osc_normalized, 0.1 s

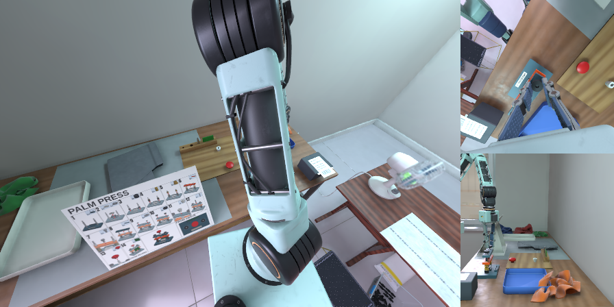R 376 -117 149, 0 1 -100, 49 87 1, 26. Base. Camera -6 119 736, 62 -13 -78, -21 -98 0

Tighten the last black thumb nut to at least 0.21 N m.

[0.000, 0.000, 0.000, 0.000, 0.000, -0.003, 0.40, 0.000, 0.000, 0.000]
